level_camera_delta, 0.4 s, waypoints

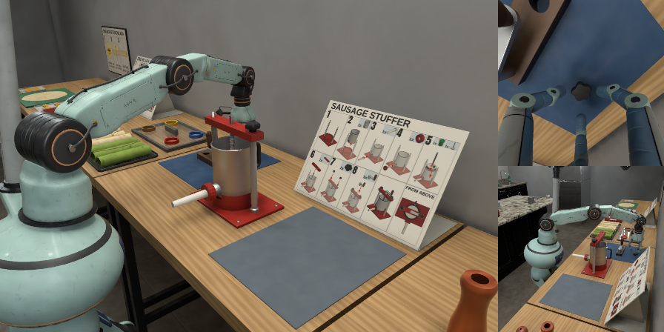R -33 510 1403, 0 100 0, 71 0 71, 54, tips 0 -35 147, 30 17 147, -30 18 147. Base. Camera 566, -1 40 92, 100 3 0

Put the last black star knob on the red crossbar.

R500504501500500500493t500504498i495497498m505497499 B500500500
